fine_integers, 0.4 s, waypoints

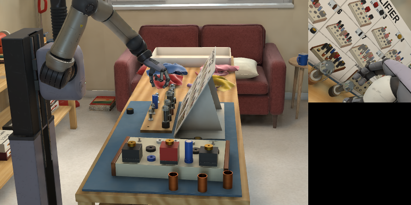R 431 33 164, 0 0 -100, 97 -23 0, 35, tips 12 16 104, 20 63 105, 5 63 105, -8 34 55. Base. Camera 669 -1846 718, -13 94 -31, 99 13 -3
43123,3296,16420,24589,19523,27,3457,1231,1561,10422,2027,6286,10493,479,6271,10484,-846,3367,5508,0,0,0

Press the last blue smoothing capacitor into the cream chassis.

39293,15378,13497,22394,22023,101,3424,1215,1556,10419,2025,6268,10490,467,6352,10482,-848,3366,5518,9,1,0
